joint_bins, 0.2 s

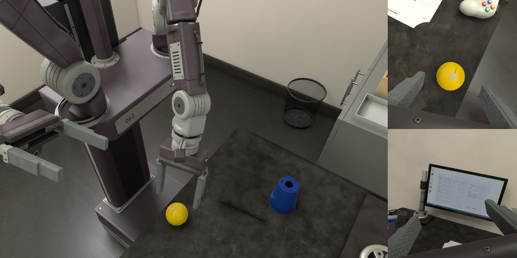R joints 93 12 147 74 92 -2, 304 -345 368, 97 23 -7, 24 -89 38, 110. L joints -43 45 98 31 23 120, 376 -183 92, 8 -35 -93, -97 -24 1, 94. Torso joints 730. Camera 672 -488 796, -42 54 -73, 80 61 -1

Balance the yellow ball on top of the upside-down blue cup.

128 128 128 128 128 128 255 128 130 126 129 127 130 224 128
